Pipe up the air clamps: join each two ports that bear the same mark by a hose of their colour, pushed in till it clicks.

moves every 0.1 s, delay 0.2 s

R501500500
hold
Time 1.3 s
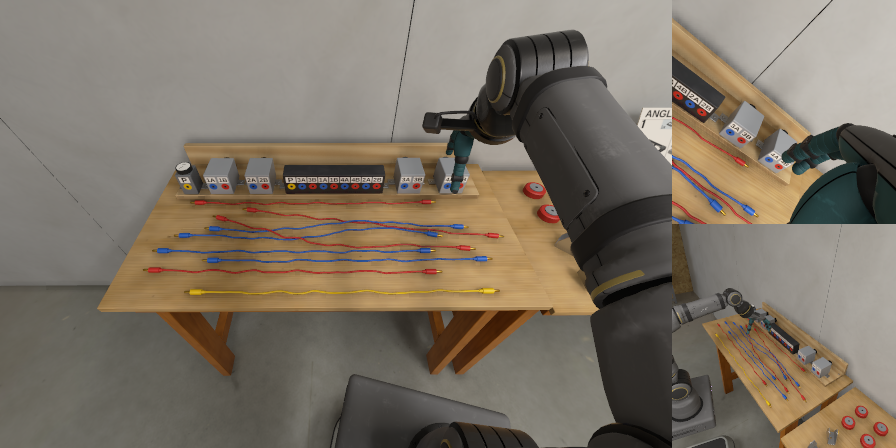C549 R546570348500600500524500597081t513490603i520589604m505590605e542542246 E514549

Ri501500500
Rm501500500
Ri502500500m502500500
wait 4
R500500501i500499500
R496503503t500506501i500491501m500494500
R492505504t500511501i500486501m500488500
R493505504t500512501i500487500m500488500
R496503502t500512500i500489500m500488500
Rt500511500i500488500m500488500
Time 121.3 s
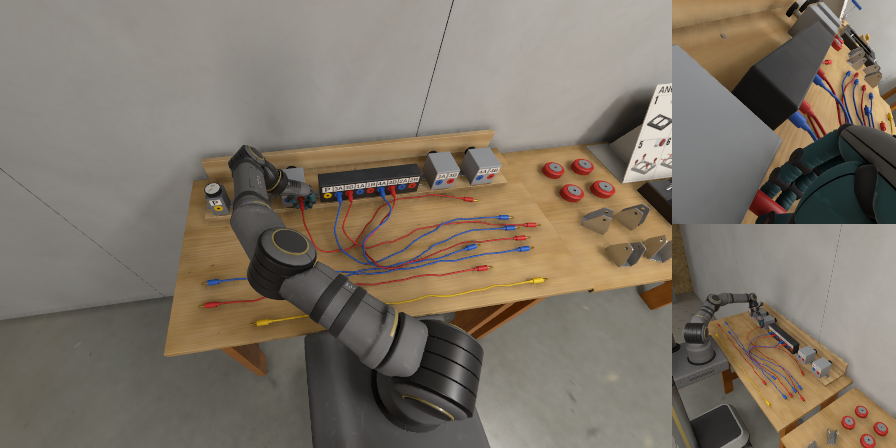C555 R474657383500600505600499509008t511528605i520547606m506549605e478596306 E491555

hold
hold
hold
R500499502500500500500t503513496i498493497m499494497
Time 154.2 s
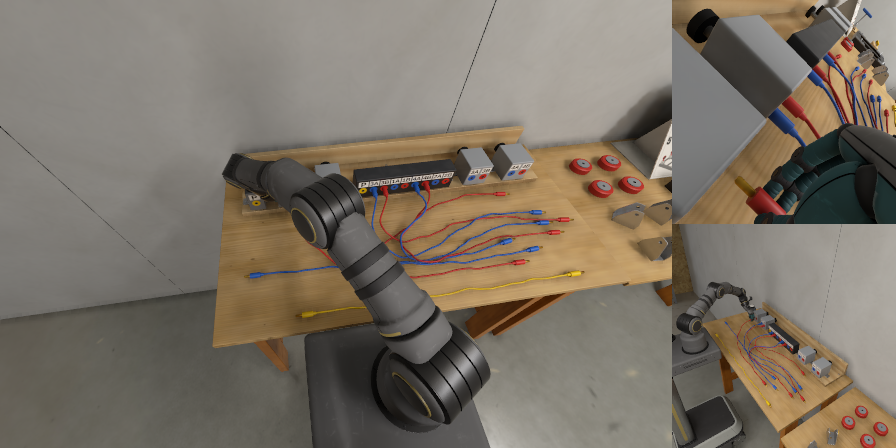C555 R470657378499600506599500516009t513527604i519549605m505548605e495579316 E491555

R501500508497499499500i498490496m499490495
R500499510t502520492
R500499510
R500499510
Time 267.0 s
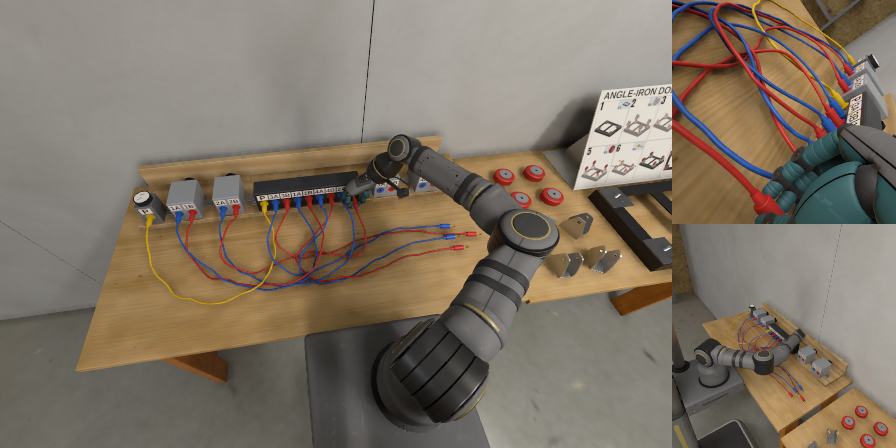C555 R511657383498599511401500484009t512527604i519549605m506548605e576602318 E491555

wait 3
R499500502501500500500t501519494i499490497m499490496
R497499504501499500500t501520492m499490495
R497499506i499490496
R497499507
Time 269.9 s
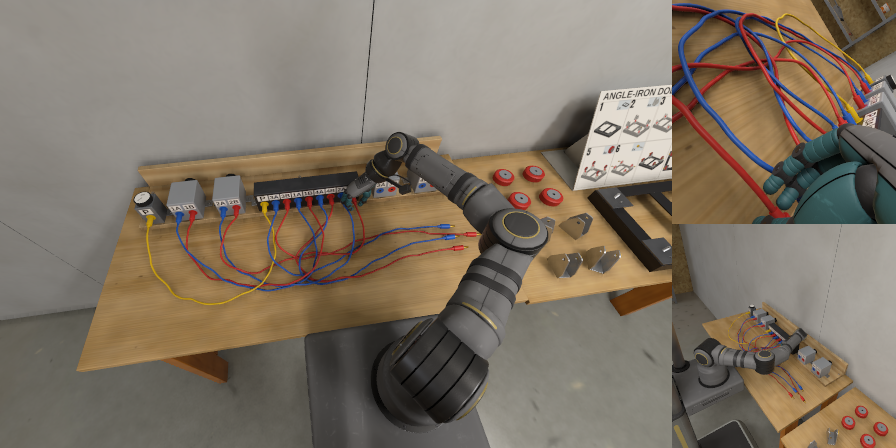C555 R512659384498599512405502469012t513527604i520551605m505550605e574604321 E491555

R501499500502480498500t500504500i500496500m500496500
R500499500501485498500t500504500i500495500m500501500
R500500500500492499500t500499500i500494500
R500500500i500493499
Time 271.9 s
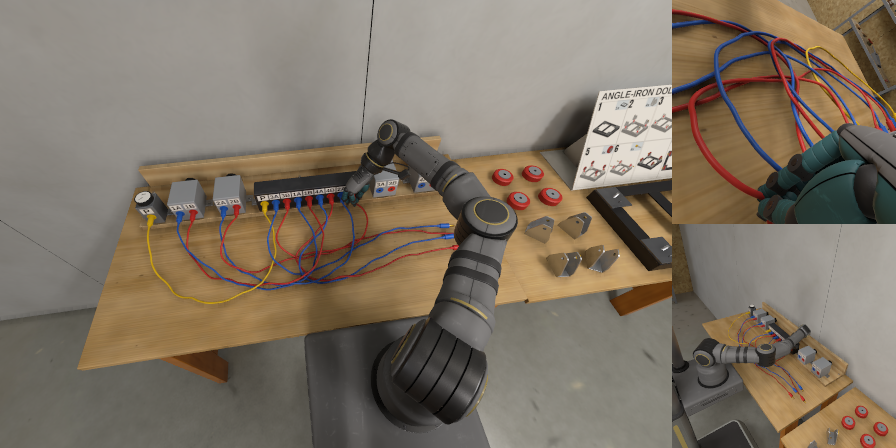C555 R511658388498599512416505447000t516536603i521545606m505548604e564604328 E491555

R500500497500500500500t500513493i497492495m500493496
R499500495t497493500i499508500m500505500
R498499495t497485502i500510499m500509501
R497497496t497484502i498510499m500510502
R498494497m500506501
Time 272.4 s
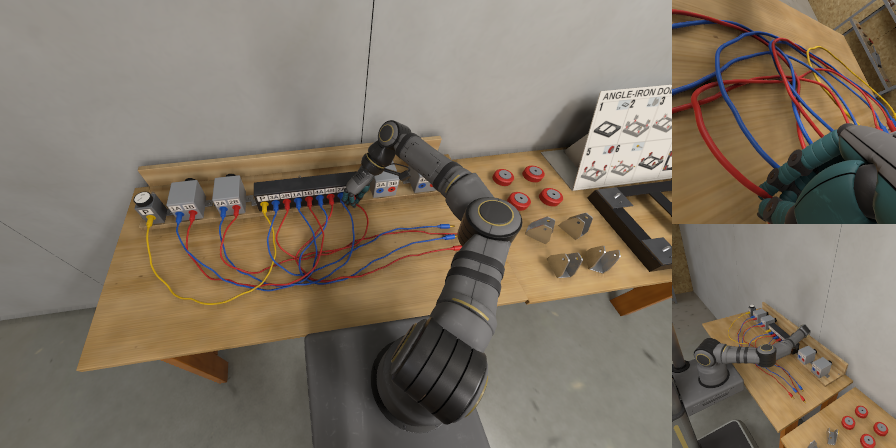C555 R511658385498599512416505447004t515533603i521550606m505550604e566604326 E491555

R500489498t499496500i499502499m500502500
R503483497500502500500t500501500i500499500e506496496
R510478495499508500500i500499500m500499500
R518477493499517501500
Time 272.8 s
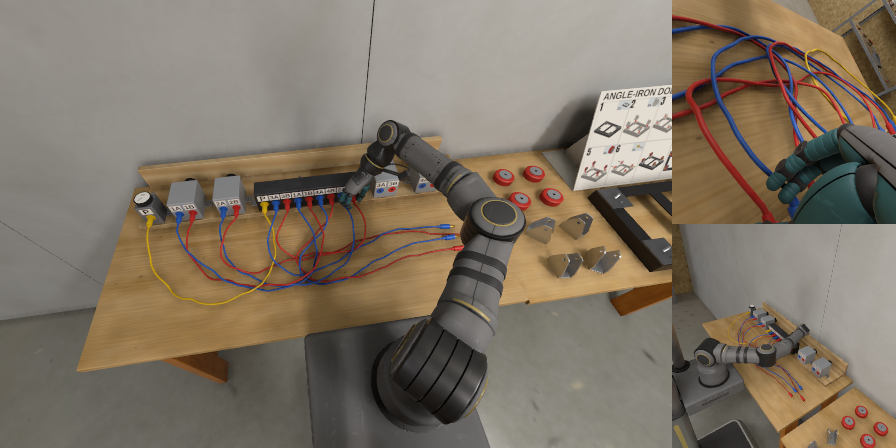C555 R510656385498599512416505447024t512520605i520557605m506557605e567603326 E491555

R527480492499525501500
R534486492500530501500
R538491493500532501500
R539495493500533502500
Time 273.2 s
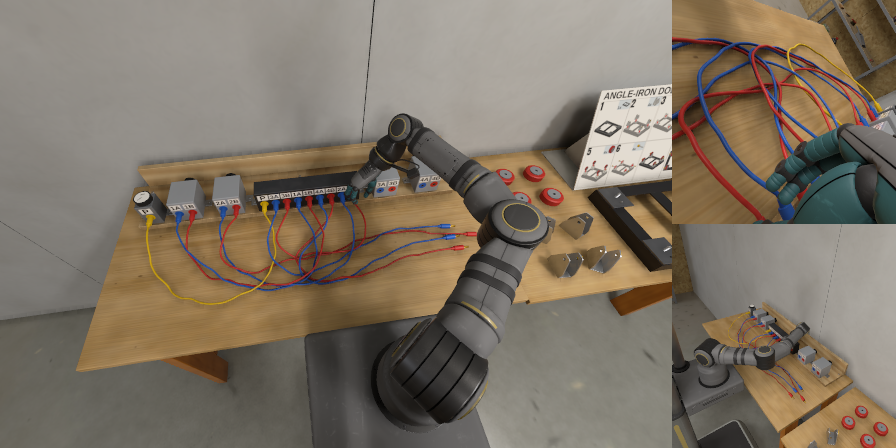C555 R517648382500599512406504465022t513522605i520556605m506557605e577598317 E491555

R539497494500533502500e529491459
R539498494500534501500e525492459
R540499494500533501500e520489460
R539500494500533501500e516485460
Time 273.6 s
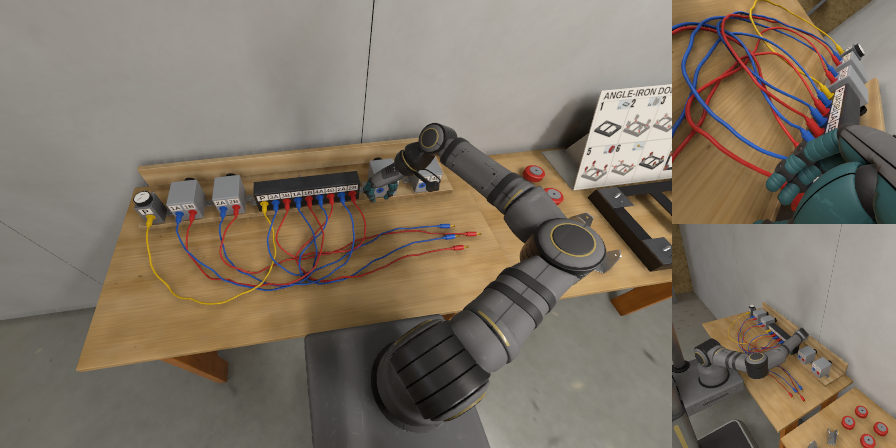C555 R530646380503599512400502504022t513522605i520556605m506557605e588594303 E491555

R540501494500533502500e512483462
R539502494500533501500e508481464
R539503494500533501500
R539504494500533501500
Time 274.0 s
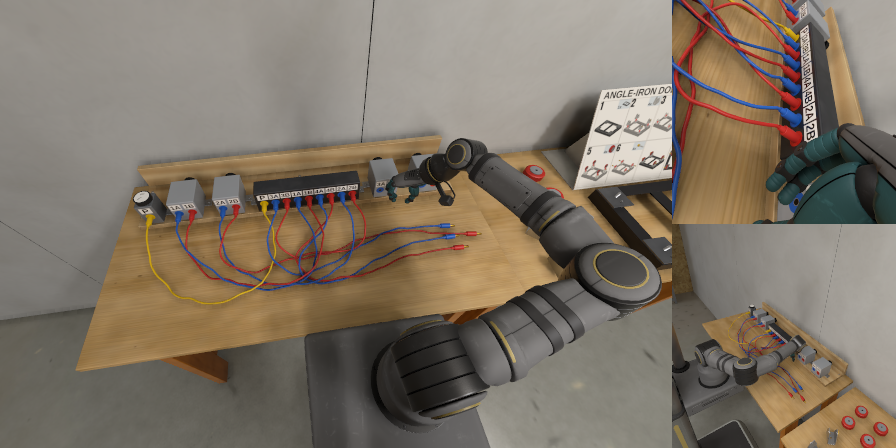C555 R544646378506599510410501543022t513522605i520556605m506557605e592589290 E491555

R539506494501533501500
R539507495501534501500
R538509495501534500500
R537511495501534500500e481463493
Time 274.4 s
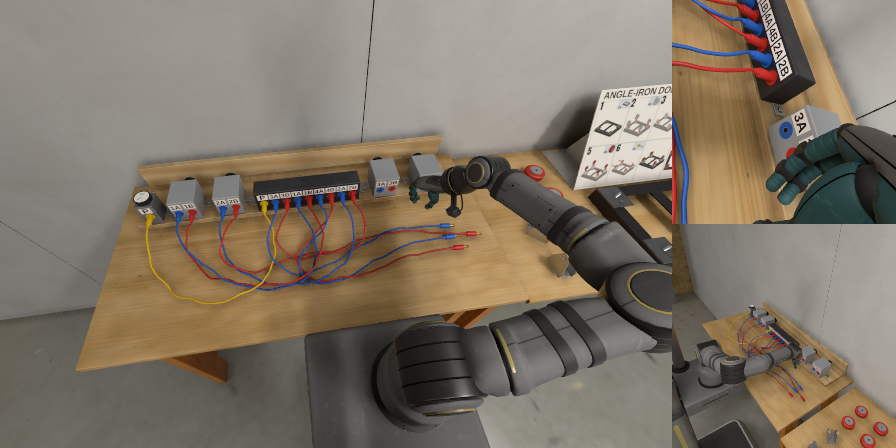C555 R558648376508599508434499575022t513522605i520556605m506557605e592579280 E491555

R535517495501533500500e473459506
R531521495501532500500e463455521
R522520497501525500500e457458530
R510520497500518501500e453465538
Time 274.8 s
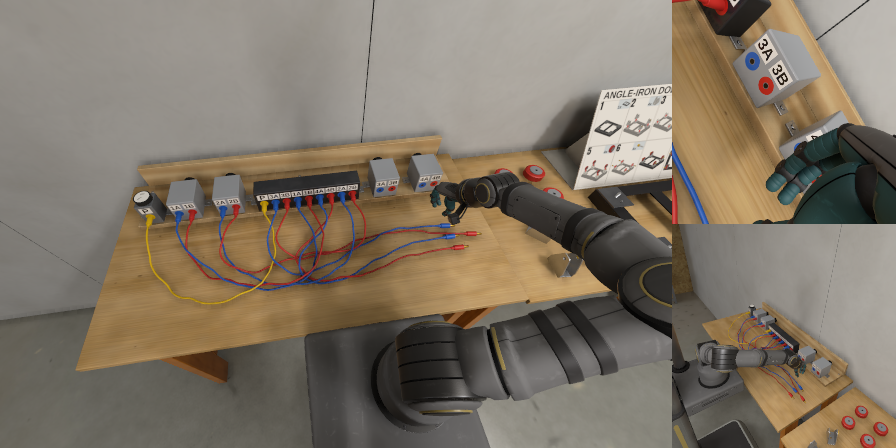C555 R571652374510599505469498595022t513522605i520556605m506557605e583566281 E491555

R505516499500512501500e444471544
R503512500500511501500e443477543
R506505502501510499500e453485533
Re473494519
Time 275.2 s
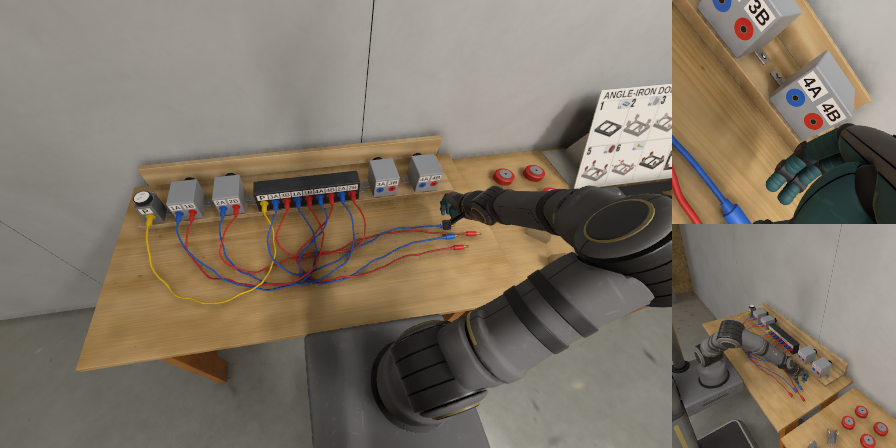C555 R575659372510599503489498599022t513522605i520556605m506557605e571557291 E491555

R504501501
hold
hold
hold
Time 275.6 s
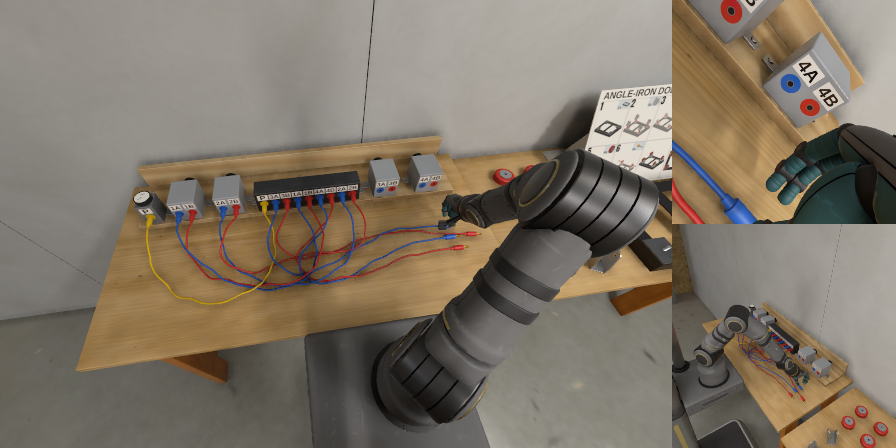C555 R576661373511599503497497600022t513522605i520556605m506557605e559553299 E491555

R498505500500501500500
R497510499500502500500
R497515499500502500500
R499517500
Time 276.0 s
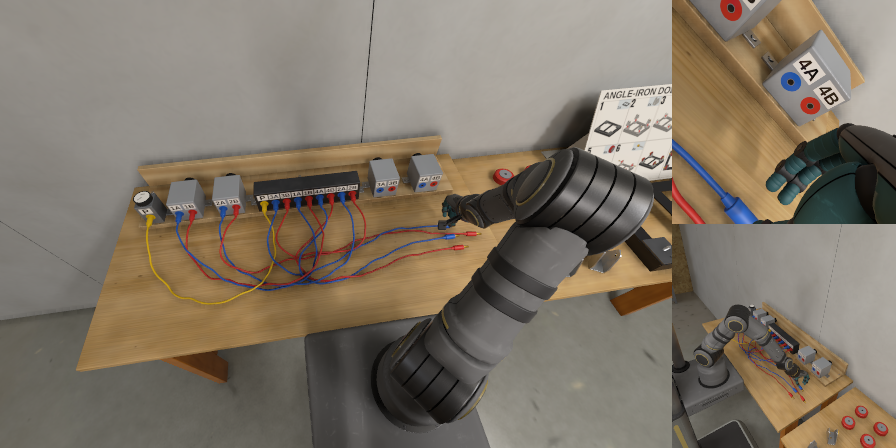C555 R576662373511599503498497600022t513522605i520556605m506557605e557554301 E491555

R500517500500501500500
R500514500
R500508500
hold
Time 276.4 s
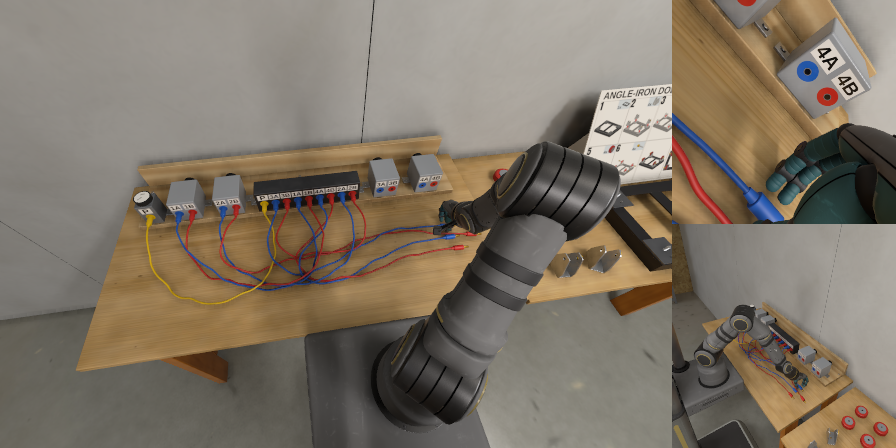C555 R576668373511599503500497600022t513522605i520556605m506557605e556556306 E491555

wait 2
Rt501504500i500496500m500495500
R500501501
R500501501500499500500t501505500i500496500m500495500
Rt501506500i500496500m500495500
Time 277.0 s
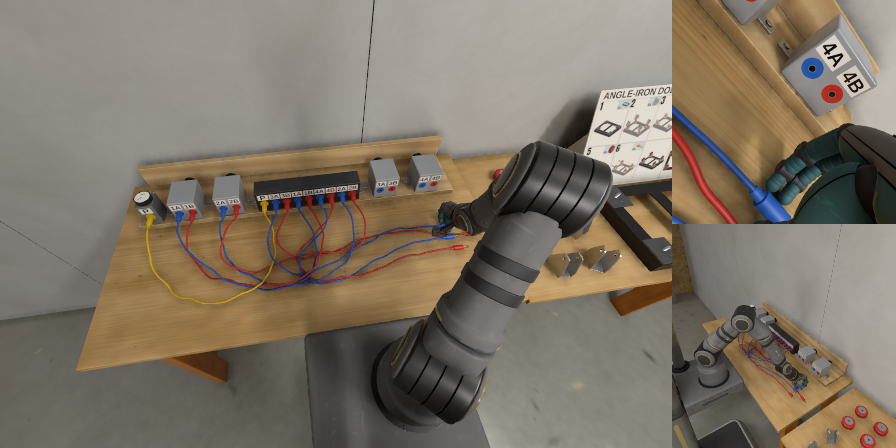C555 R576668373511599503500497600019t512523605i520555605m506554605e556556307 E491555

Ri500496500m500495500
R500500500500498500500t500506500i500495500m500495500
R499491501500495500500t500502499i500495500m500500499
R498481501500490501500t501506498i500499499m500498498
